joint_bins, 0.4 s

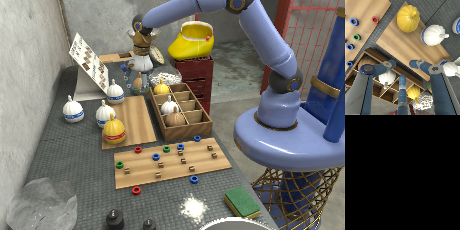R joints 2 32 -30 86 18 59 43, 560 -204 200, 13 -6 -99, 21 -98 8, 35, tips 0 -25 147, 22 13 146, -22 13 147. Torso joints 456. Base. Camera 618 690 632, -18 -83 -53, -98 22 -1

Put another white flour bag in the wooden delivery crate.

151 175 135 48 144 140 140 63 128 128 128 128 128 128 128 128 128 128 128 128 128
